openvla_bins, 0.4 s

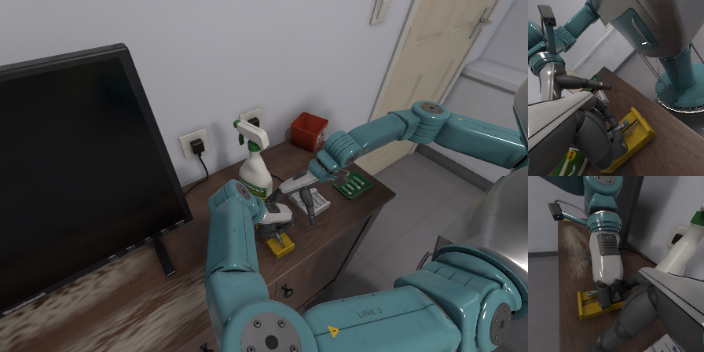R 71 112 647, -5 95 32, -97 -12 20, 96, tips 15 -12 123, 21 106 124, 4 106 125. L 33 155 645, 0 69 73, -86 37 -35, 0, tips 18 -36 106, 19 -55 108, 6 -45 63. Camera 610, 0 -68 -73

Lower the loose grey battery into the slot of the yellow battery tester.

128 128 128 128 128 128 255 128 128 128 128 128 128 128 128 128 128 128 128 128 128 128 1 128 128 128 128 128 128 128 128 128
